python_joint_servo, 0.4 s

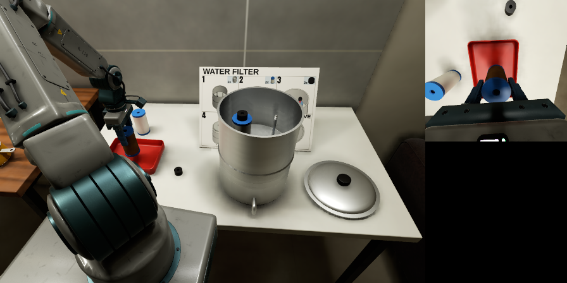R joints -56 48 -31 110 44 34 78, 467 249 119, 0 0 -100, -99 -13 0, 54. Torso joints 577. Base. Camera -96 -194 679, 71 18 -68, 21 -98 -4
arm.servo_j([-0.977, 0.841, -0.548, 1.926, 0.761, 0.595, 1.365])
arm.gripper.move(0.054)
torso.move(0.577)
base.move(0.000, 0.000, 0.000)

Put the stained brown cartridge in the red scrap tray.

arm.servo_j([-0.935, 0.896, -0.497, 1.910, 0.801, 0.544, 1.331])
arm.gripper.move(0.049)
